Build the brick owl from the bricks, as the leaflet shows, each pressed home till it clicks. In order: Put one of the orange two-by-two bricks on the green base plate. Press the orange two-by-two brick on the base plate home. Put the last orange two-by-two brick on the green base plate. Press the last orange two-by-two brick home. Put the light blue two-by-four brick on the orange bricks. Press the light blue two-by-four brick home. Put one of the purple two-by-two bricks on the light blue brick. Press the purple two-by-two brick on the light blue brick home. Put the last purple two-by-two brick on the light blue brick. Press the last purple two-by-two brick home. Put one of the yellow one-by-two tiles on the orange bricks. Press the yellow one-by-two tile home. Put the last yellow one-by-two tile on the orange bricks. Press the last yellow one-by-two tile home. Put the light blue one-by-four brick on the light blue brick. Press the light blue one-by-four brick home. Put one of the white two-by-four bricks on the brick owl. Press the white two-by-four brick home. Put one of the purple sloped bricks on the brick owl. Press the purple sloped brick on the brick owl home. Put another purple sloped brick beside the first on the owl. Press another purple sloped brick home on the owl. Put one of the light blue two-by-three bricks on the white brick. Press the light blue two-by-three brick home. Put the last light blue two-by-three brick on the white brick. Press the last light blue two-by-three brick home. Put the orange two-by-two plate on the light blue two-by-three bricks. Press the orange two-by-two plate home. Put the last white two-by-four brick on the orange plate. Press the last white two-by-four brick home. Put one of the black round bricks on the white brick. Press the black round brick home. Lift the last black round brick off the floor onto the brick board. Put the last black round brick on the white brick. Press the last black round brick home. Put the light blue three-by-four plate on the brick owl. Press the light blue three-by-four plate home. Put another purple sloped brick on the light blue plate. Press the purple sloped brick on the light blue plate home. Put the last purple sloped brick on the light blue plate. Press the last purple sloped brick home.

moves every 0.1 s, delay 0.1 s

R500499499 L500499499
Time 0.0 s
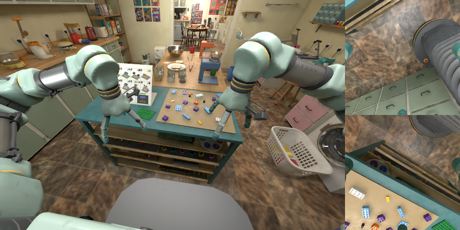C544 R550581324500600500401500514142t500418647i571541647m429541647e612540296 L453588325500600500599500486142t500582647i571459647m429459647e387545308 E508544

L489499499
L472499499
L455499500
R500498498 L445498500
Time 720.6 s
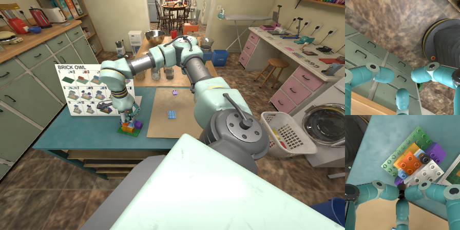C551 R446614337496600498501502600010t500486632i510506632m489506632e514546362 L370584191501600500542500591027t500522633i518489633m482490633e396539127 E446550

R499507499
hold
hold
hold
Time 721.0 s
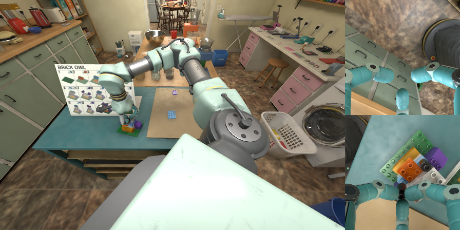C551 R445616337496600498501502600010t500486632i510506632m489506632e513547362 L370584191501600500542500591027t500522633i518489633m482490633e395539127 E446550

R501503500500500499500
R502507500501500498500
R502509500
R501509501
R501507501
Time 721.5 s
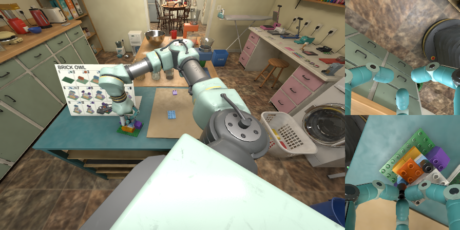C551 R445619337498600499501501600010t500486632i510506632m489506632e512548362 L370584191501600500542500591027t500522633i518489633m482490633e395539127 E446550

R501505501
R501503501
hold
hold
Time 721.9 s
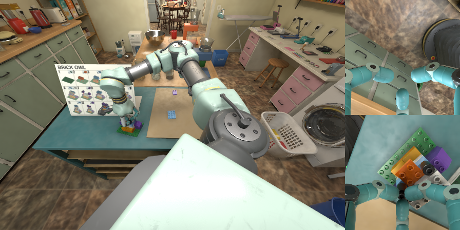C551 R445621337498600499501501600010t500486632i510506632m489506632e512549362 L370584191501600500542500591027t500522633i518489633m482490633e395539127 E446550

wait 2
R501499500500499499500
R501500500
R501501500
R501502500
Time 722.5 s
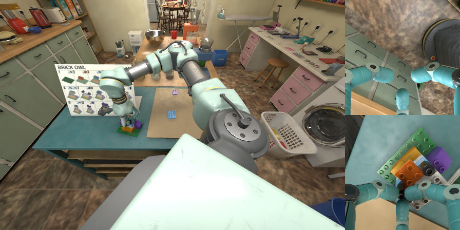C551 R445621337498600499500501600010t500486632i510506632m489506632e511548362 L370584191501600500542500591027t500522633i518489633m482490633e395539127 E446550

R501502500
R501502500
R501503500
hold
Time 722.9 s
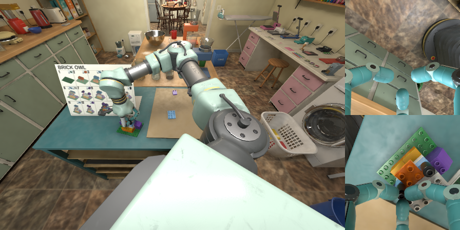C551 R445621337498600499500501600010t500486632i510506632m489506632e511549362 L370584191501600500542500591027t500522633i518489633m482490633e395539127 E446550

hold
Rm504498498
hold
hold
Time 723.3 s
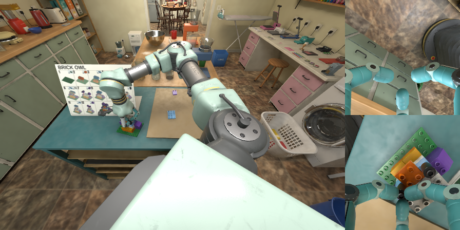C551 R441623340498600499498501600010t500485633i510505632m489506632e506550366 L369585192501600500540500592027t500522633i518489633m482490633e396540129 E446550

R502500501
R502499501
hold
hold
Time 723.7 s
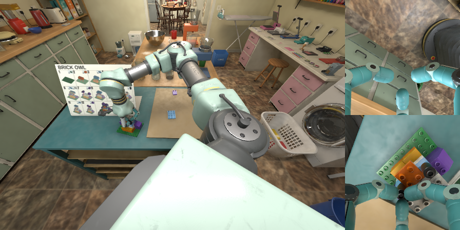C551 R445622338499600499500501600010t500485633i510505632m489506632e511549362 L370584192501600500542500591027t500522633i518489633m482490633e395539128 E446550

Ri495499497m503499498
hold
hold
Rt500503498
hold
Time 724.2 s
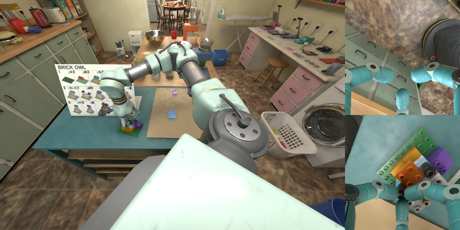C551 R445622337499600499500501600010t500486633i510506632m489506632e511549362 L370584191501600500542500591027t500522633i518489633m482490633e395539127 E446550

hold
R502499500
Rm504498498
Rt500504498
hold
Ri495498497
hold
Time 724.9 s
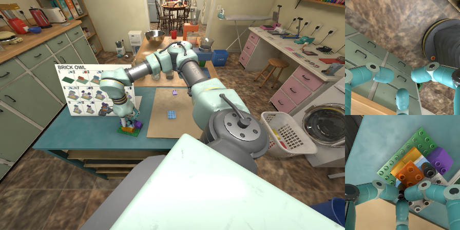C551 R445622337499600499500501600010t500486633i510506632m489506632e511549362 L370584191501600500542500591027t500522633i518489633m482490633e395539127 E446550

Rt500503498i496498498m503498498
Rt500501499i499499499m501499499
Rt500499500i501500500m499500500
R501498500t500498500i502501500m498501500
Rt500496500i503502500m497502500
Rt500496500i505503500m496503500
hold
Ri503502501m498502501
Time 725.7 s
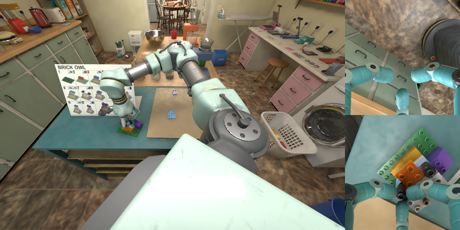C551 R445621337499600499500501600018t500482633i514508632m485508632e511549362 L370584191501600500542500591027t500522633i518489633m482490633e395539127 E446550

hold
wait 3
R502498500
R502496500
R502493500
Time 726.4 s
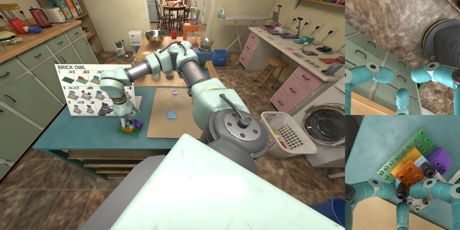C551 R445621337499600499500501600021t500481633i516509633m484510633e511549362 L370584191501600500542500591027t500522633i518489633m482490633e395539127 E446550

R502489500
R502487500
hold
hold
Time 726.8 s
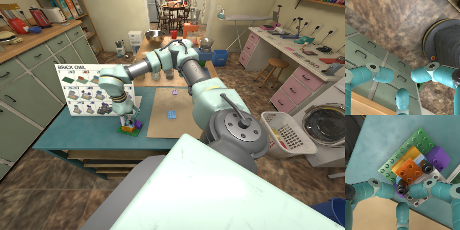C551 R445618337498600499500501600021t500481633i516509633m484510633e512547362 L370584191501600500542500591027t500522633i518489633m482490633e395539127 E446550

R501497500
hold
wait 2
Rt500505500i496498500m504498500
R501500499501500499500t500506500i496497500m504497500
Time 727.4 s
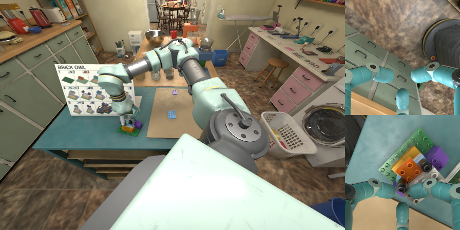C551 R445618338499600499500501600021t500481633i516509633m484510633e512547362 L370584191501600500542500591027t500522633i518489633m482490633e395539127 E446550

Rt500505500i495497500m504497500
R501501500t500504500i495497500m504497500
Rt500504500i495497500m505497500
R501501500t500504500i495497500m505497500
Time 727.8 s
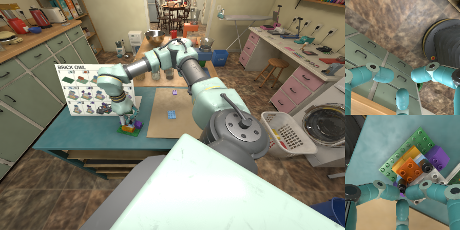C551 R445618337500600500500500600008t500488633i510506633m489506633e511546362 L370584191501600500542500591027t500522633i518489633m482490633e395539127 E446550

R502501500t500505500i495497500m505497500
Rt500505500i496498500m505497500
Rt500501499i498499498m502499498
R501500500t500505496i492495494m508496494
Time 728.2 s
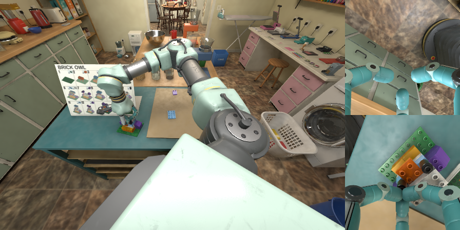C551 R445619337500600500500500600000t500492633i507504634m493504634e511547362 L370584191501600500542500591027t500522633i518489633m482490633e395539127 E446550

Rt500511492i485491487m514492487
R501499500t500515488i479488481m520489481
Rt500515488i479488480m521489480
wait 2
R501500499
R501501499
R501503499
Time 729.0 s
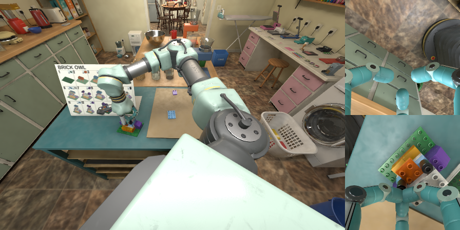C551 R445619337500600500500500600000t500494632i505503633m494503633e511547362 L370584191501600500542500591027t500522633i518489633m482490633e395539127 E446550

R502503499
hold
R502501500
R502501501
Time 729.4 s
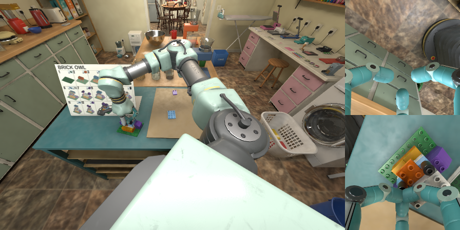C551 R445620337500600500500500600000t500494632i505503633m494503633e511548362 L370584191501600500542500591027t500522633i518489633m482490633e395539127 E446550

R501501501
R501501501
R501501501
R501502501
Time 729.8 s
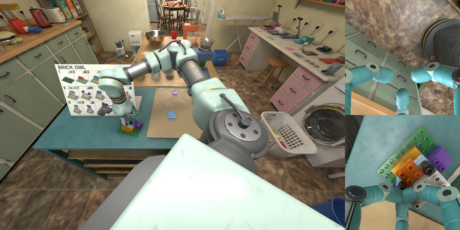C551 R445620338499600500500500600000t500494632i505503633m494503633e511548362 L370584191501600500542500591027t500522633i518489633m482490633e395539127 E446550

hold
R502503500
R502503500
R502504499
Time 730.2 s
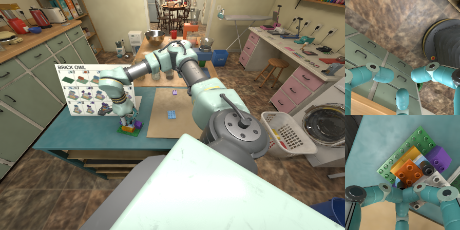C551 R445621338499600500500500600000t500494632i505503632m494503632e511548362 L370584191501600500542500591027t500522633i518489633m482490633e395539127 E446550

hold
R501504499
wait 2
R501501499
R501498499
R501495499
R501491499
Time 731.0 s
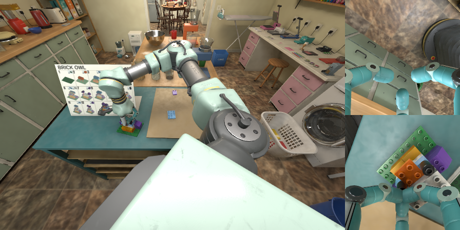C551 R445621338500600500500500600000t500494632i505503632m494503632e510548362 L370584192501600500542500591027t500522633i518489633m482490633e395539128 E446550

R502491500
R502493500
hold
hold
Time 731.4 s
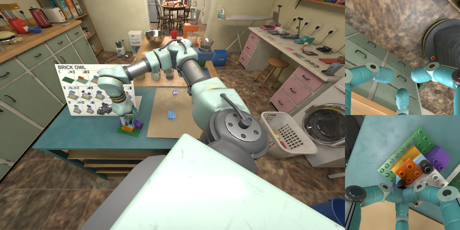C551 R446619337500600500500500600000t500494632i505503632m494503632e511547362 L370584191501600500542500591027t500522633i518489633m482490633e395539127 E446550

hold
R501494500t500514489m520489482
R502489500t500506493i489493488m511494488
R502486500t500491499i506503497m495503497
R502485500t500482502i517510500m484510500
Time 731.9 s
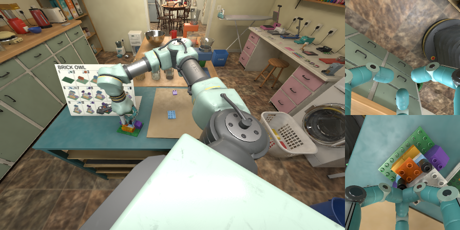C551 R445617338500600500500500600000t500493631i505503632m494502632e511545362 L370584191501600500542500591027t500522633i518489633m482490633e395539127 E446550

R501488499t500483502i518511502m482511502
R501490500t500487502
Rt500494500
hold
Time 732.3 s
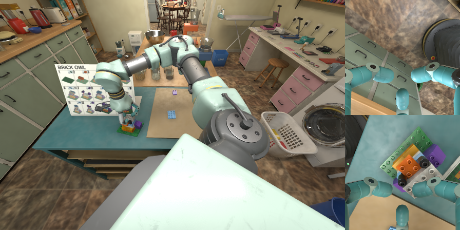C551 R445613338500600500500500600036t500474633i523513633m477513633e511544362 L370584191501600500542500591027t500522633i518489633m482490633e395539127 E446550

R501498500
hold
hold
R508498502500503500500t500497500i503502500m498502500
R515498505500507500500t500493504i510506508m490506508
